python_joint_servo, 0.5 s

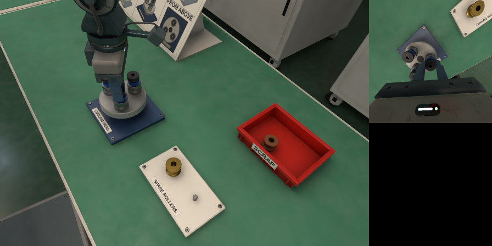R joints -50 32 -64 117 37 55 174, 487 0 117, -1 1 -100, -46 -89 0, 27. Torso joints 479. Base. Camera 398 -411 528, 33 51 -79, 87 -48 5
arm.servo_j([-0.870, 0.564, -1.114, 2.034, 0.639, 0.954, 3.030])
arm.gripper.move(0.027)
torso.move(0.479)
base.move(0.000, 0.000, 0.000)

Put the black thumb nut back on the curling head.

arm.servo_j([-0.909, 0.614, -1.183, 2.032, 0.699, 0.993, 3.030])
arm.gripper.move(0.041)
